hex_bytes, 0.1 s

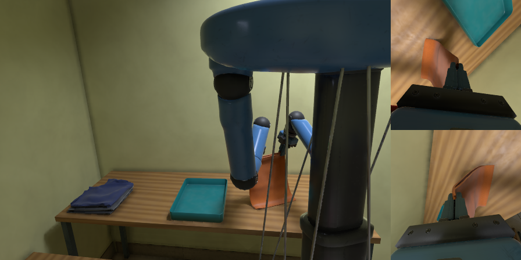R 440 489 1252, -17 92 35, 37 39 -84, 7. L 255 487 1170, -14 92 36, -38 -39 84, 5. Base. Camera 746, -2 25 97, 100 7 0

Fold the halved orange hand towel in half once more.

7FC7D98217F38017FEFDA803829818800800800FFF800800800
